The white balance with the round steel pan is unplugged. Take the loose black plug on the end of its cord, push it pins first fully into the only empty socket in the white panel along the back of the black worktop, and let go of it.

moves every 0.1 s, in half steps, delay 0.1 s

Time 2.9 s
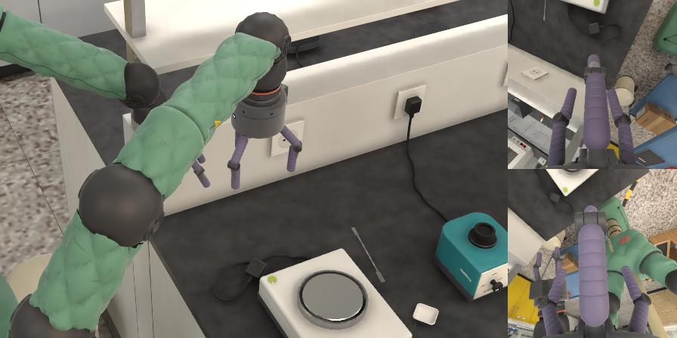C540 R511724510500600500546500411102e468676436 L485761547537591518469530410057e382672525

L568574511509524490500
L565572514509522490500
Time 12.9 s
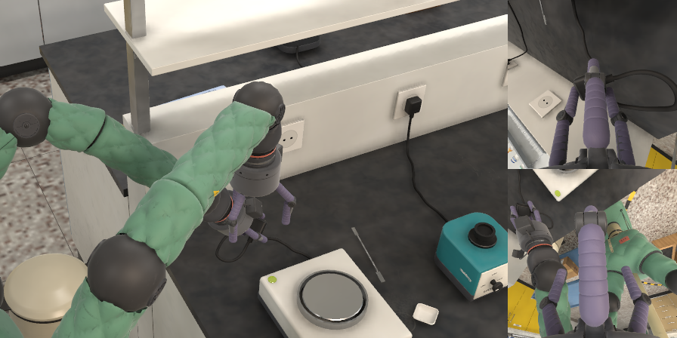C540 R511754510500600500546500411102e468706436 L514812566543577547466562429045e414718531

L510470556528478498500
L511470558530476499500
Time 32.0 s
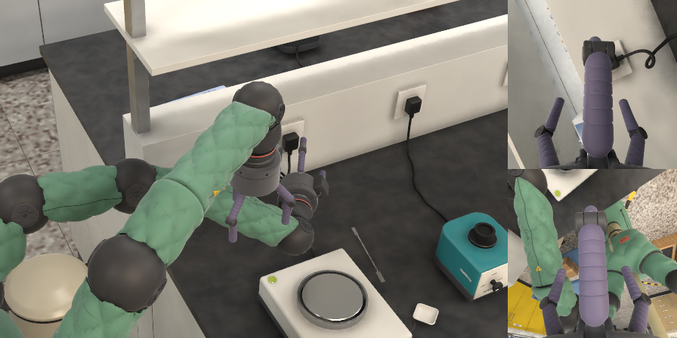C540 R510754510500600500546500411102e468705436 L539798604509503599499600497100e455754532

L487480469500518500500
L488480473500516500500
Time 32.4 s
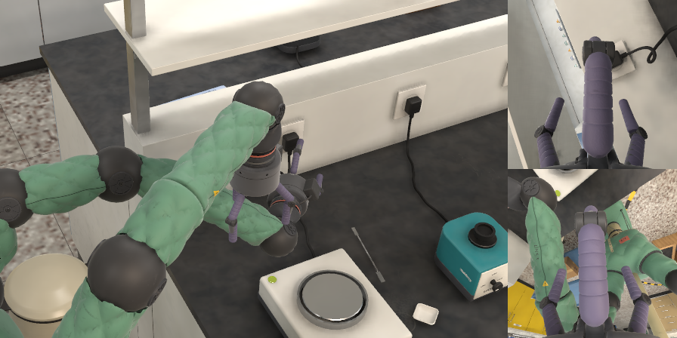C540 R510754510500600500546500411102e468705436 L537795599521504598499600497100e448746531

L495492490500504500500
hold
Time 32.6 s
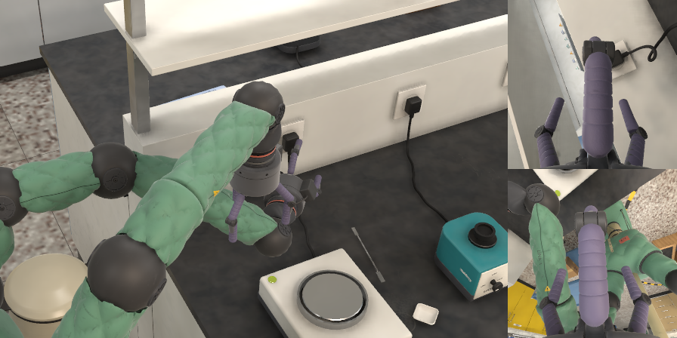C540 R510754510500600500546500411102e468705436 L536794598522504597499600497100e447745531

L499496497
hold
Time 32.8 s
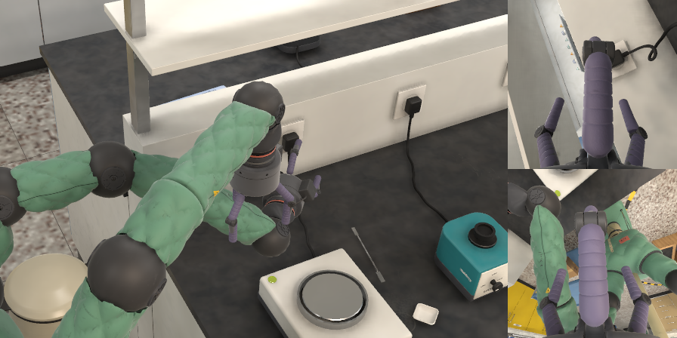C540 R510754510500600500546500411102e468705436 L536794598523504597499600497100e447745531

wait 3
L500496500
hold
hold
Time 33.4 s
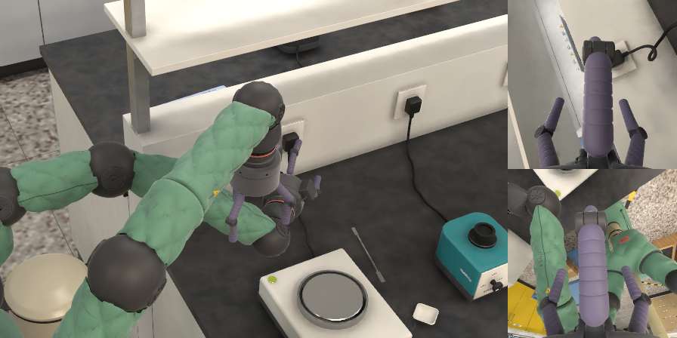C540 R510754510500600500546500411102e468705436 L536794598523504597499600497100e447745531

hold
hold
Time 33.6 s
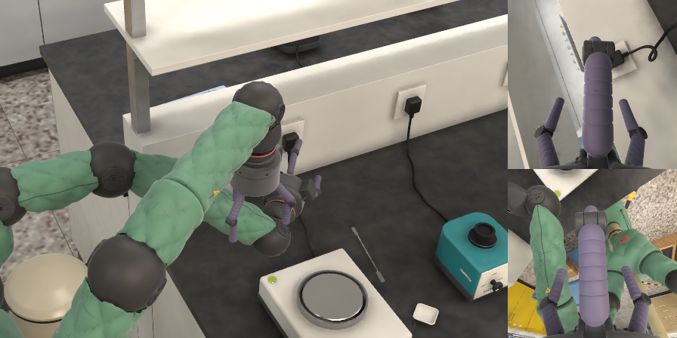C540 R510754510500600500546500411102e468705436 L536794598523504597499600497100e447745531

hold
hold
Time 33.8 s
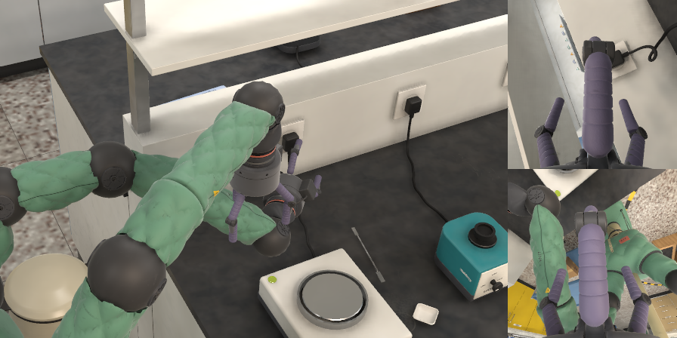C540 R510754510500600500546500411102e468705436 L536794598523504597499600497100e447745531

hold
hold
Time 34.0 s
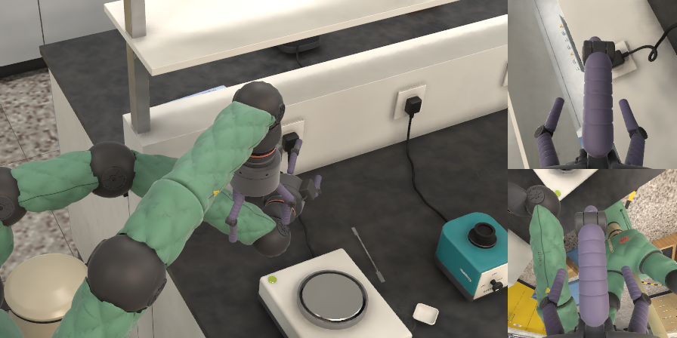C540 R510754510500600500546500411102e468705436 L536794598523504597499600497100e447745531

hold
hold
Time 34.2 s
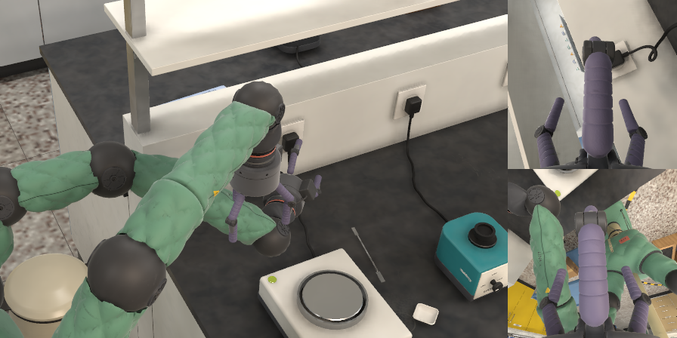C540 R510754510500600500546500411102e468705436 L536794598523504597499600497100e447745531

done
